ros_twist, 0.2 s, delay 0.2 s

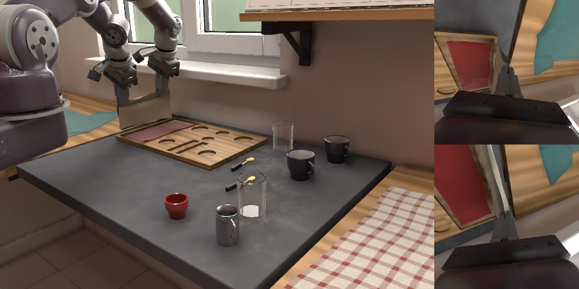R 646 -34 915, 18 34 -92, 24 90 37, 2. L 506 4 913, 31 30 -90, 23 90 37, 2. Base. Camera -333 -745 1161, 83 44 -34, 45 -89 -4

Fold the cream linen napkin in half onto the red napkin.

right_twist: {linear: {x: 0.001, y: 0.002, z: -0.001}, angular: {x: 0.00, y: 0.00, z: 0.00}}
right_gripper: {position: 0.004}
left_twist: {linear: {x: 0.000, y: 0.000, z: 0.000}, angular: {x: 0.00, y: 0.00, z: 0.00}}
left_gripper: {position: 0.000}
cmd_vel: {linear: {x: 0.000, y: 0.000}, angular: {z: 0.00}}
